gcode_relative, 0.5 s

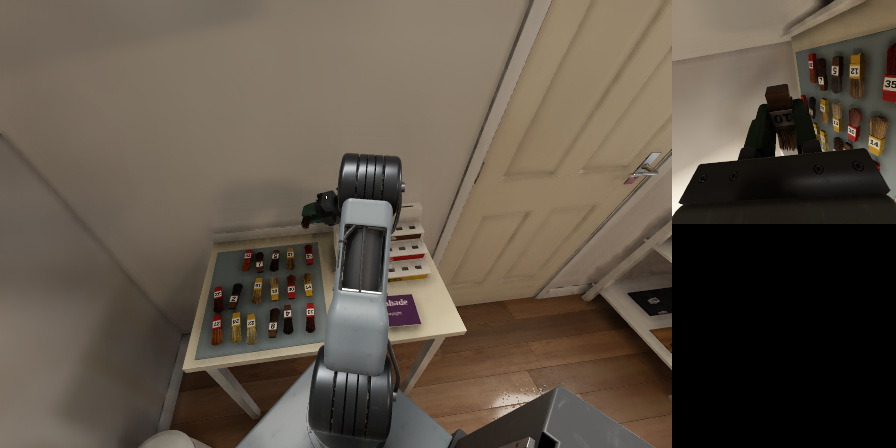R 482 -308 209, 76 49 -42, -29 -33 -90, 23. Base. Head -48 44. Camera -5 105 783, 48 -53 -70, -74 -67 0

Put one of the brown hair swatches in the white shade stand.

G91 G1 X-57.1 Y-76.3 Z17.9 A30.2 B7.8 C-29.3 S14.0
